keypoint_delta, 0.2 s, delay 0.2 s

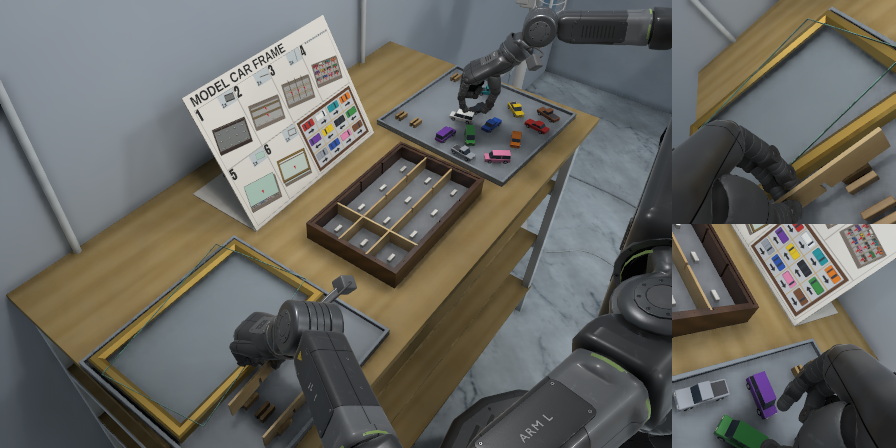R 309 773 1143, 0 100 0, -99 0 10, 15, tips 15 25 124, 16 68 125, 6 44 74, -10 40 66, -22 39 59. L -116 818 510, 0 100 0, 79 0 -61, 0, tips 15 -39 125, 24 -55 125, 6 -54 126, -10 -40 60, -21 -40 54. Base. Camera 868, -1 71 71, 100 1 0

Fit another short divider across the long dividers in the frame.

R500500500505500499496500500t500500500i500500500m500500500r500500499l500500499 L516464525494500501505500499t500495498i500502499m500503499r500498500l500499500 B500500500
